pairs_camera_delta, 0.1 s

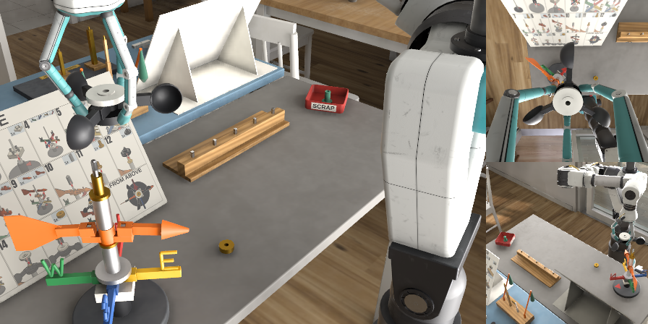R -188 -73 751, 1 83 55, 96 -17 24, 50, tips 0 -31 199, 29 17 199, -26 16 199. Base. Camera 1462, 0 -83 -55

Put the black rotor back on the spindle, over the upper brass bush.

position x=-18 y=+41 z=-28 rotation rx=+0.0 ry=-3.4 rz=-1.7 grip=-16 thumb thumb_x=+0 thumb_y=+16 thumb_z=-4 index index_x=-23 index_y=-13 index_z=-7 middle middle_x=+20 middle_y=-10 middle_z=-6 | base forward=+0 left=+0 turn_left=+0.0
